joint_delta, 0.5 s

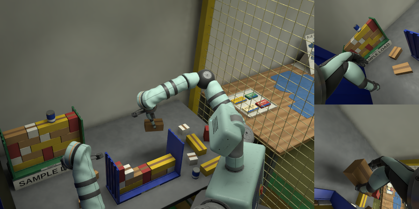R joints 130 61 -108 98 147 -127 149, 494 -232 203, -37 -1 -93, 51 -84 -19, 46, tips 13 10 105, 17 68 105, 3 68 105. L joints 77 52 -11 86 110 -128 53, 598 259 277, 0 -1 -100, -91 42 -1, 63, tips 13 -2 105, 18 -77 105, 3 -77 105. Torso joints 197. Base. Camera 11 903 1188, 31 -75 -58, -91 -42 5

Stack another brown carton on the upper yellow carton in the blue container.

R493439572660446569518485t501517498i500489499m500493499 L499499500500499501499501i500500500m500500500
